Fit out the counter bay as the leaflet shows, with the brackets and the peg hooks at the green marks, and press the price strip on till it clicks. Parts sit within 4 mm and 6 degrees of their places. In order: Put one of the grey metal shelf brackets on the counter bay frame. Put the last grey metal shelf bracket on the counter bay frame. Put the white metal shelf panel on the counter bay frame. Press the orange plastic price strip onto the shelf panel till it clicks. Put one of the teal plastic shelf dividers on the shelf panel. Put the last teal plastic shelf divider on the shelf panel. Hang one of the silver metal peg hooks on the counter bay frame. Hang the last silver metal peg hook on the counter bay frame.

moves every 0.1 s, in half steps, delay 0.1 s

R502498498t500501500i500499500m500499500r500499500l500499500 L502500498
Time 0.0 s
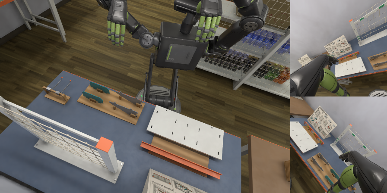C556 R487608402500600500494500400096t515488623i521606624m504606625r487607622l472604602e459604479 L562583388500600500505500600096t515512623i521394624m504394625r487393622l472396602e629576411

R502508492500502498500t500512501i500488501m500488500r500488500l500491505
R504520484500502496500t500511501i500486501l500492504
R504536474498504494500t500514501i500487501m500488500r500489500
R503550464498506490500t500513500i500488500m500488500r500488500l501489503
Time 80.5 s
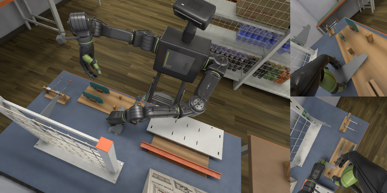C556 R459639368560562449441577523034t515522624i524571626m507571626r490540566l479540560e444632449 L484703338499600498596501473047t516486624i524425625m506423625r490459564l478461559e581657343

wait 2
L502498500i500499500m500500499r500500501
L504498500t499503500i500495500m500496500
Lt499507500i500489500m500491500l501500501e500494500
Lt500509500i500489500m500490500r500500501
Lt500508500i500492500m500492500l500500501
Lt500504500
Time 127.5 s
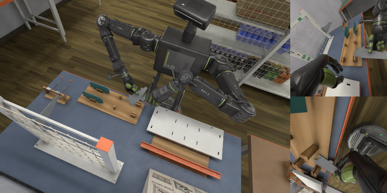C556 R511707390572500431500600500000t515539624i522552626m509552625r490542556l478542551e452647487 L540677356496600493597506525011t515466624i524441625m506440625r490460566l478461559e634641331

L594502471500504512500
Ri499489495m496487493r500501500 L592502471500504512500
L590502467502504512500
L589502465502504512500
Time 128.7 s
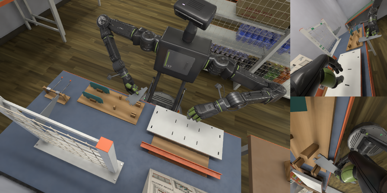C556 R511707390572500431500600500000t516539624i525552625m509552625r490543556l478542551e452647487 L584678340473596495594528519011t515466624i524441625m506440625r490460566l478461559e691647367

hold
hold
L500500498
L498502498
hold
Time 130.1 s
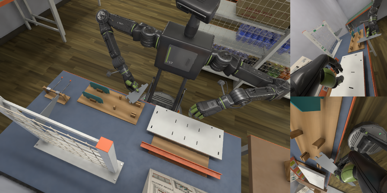C556 R511697390572500431500600500000t516539624i525552626m508551626r490543556l478542551e452638487 L584669339473596495594528519011t515466624i524441625m506440625r490460566l478461559e691638366

R502454500e500456500 L500456500e500458500
R502460498e500460498 L500460498e500460500
R500456498e500458500 L502458498e500458500
R500456500e500456500 L500456500e500456500
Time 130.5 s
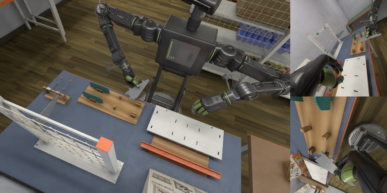C556 R511686390572500431500600500000t517539624i525552626m509551626r490543556l478542551e453626487 L584657339473596495594528519011t515466624i524441625m506440625r490460566l478461559e691626366

R500456500e500456500 L500456500e500456500
R500462500e498458496 L500462500e500456500
R500474500e496466492 L500476500e500466502
L500490500
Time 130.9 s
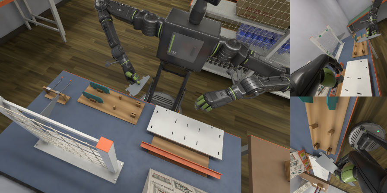C556 R511677390572500431500600500000t517539624i525552626m509551626r490543556l478542551e452617487 L583649339473596495594528519011t515466624i524441625m506440625r490460566l478461559e691617366

hold
hold
hold
hold
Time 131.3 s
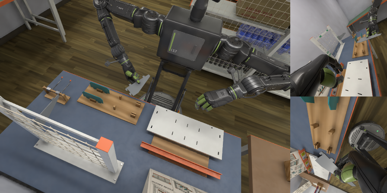C556 R511677390572500431500600500000t517539624i525552626m509551626r490543556l478542551e452617487 L583648339473596495594528519011t515466624i524441625m506440625r490460566l478461559e691617366

B501501500
B506508500
B515520500
B525532500
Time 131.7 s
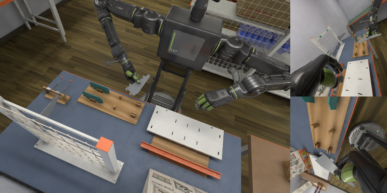C556 R512677389572499431500600500000t517539624i525552626m509551626r490543556l478542551e455617482 L584648338473596494594527519011t515466624i524441625m506440625r490460566l478461559e694617362

R510498486 B530539501
B532541501
Rt501523490 B529538500
B522529500
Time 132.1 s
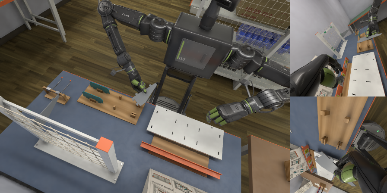C556 R523677371572500431500600500000t517539624i525552626m509551626r490543556l478542551e463617467 L595649320473596495594528520011t515466624i524441625m506440625r490460566l478461559e702617349

B513517500
hold
hold
hold
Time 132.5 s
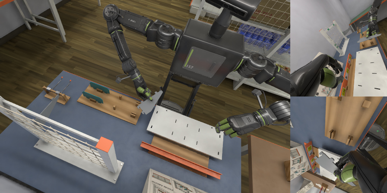C556 R529677362572500431500600501000t516539624i525552626m509551626r490543556l478542551e469617459 L601648311473596495594528519011t515466624i524441625m506440625r490460566l478461559e708617339

hold
hold
hold
hold
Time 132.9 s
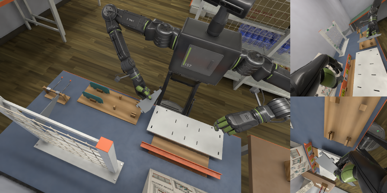C556 R528677363572500431500600500000t516539624i525552626m509551626r490543556l478542551e468617459 L600648312473596495594528519011t515466624i524441625m506440625r490460566l478461559e708617339

hold
hold
R492496490502500504500
R486492476506498508500
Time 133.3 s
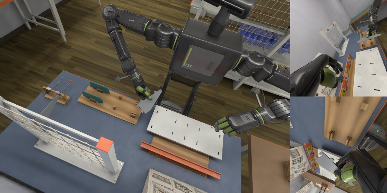C556 R528677363572500431500600500000t516539624i525552626m509551626r490543556l478542551e468617459 L600648312473596495594528519011t515466624i524441625m506440625r490460566l478461559e708617339

R481490462508496510500
R475488450510494514500
R469484440512494518500
R467480436514494520500
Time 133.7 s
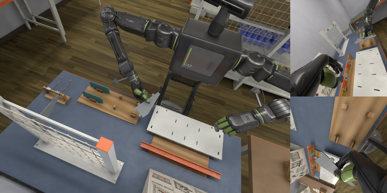C556 R523675354574512434490599507000t516539624i525552626m509551626r490543556l478542551e464618448 L600648312473596495594528519011t515466624i524441625m506440625r490460566l478461559e708617339

R469480446516494520500
R475482458516494522500
R482484468514494522500
R486486474514494522500
